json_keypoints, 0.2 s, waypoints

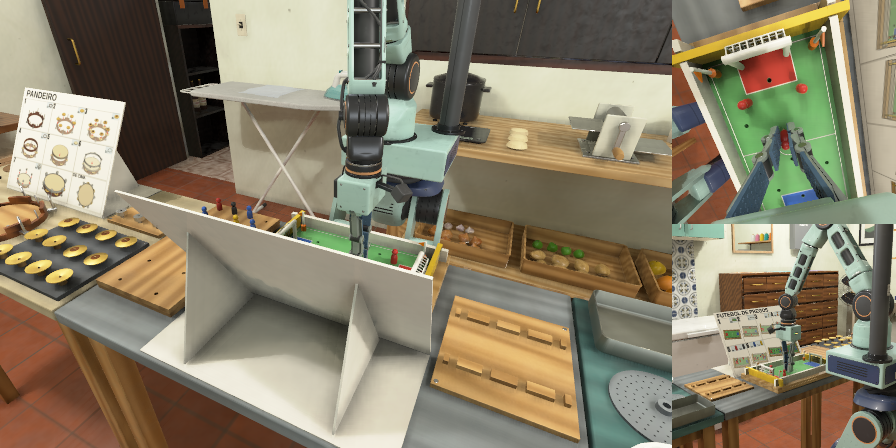R 389 67 866, 0 1 -100, 100 -1 0, 13. Base. Camera 960 274 1296, -79 -36 -50, -42 91 1
{"arm": {"points": [388.5, 66.4, 985.8, 372.0, 67.4, 865.8, 405.3, 67.1, 865.8]}, "base": [0.0, 0.0, 0.000]}

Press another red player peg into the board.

{"arm": {"points": [388.3, 66.6, 985.8, 369.8, 67.3, 865.8, 407.3, 66.9, 865.8]}, "base": [0.1, -0.5, 0.000]}
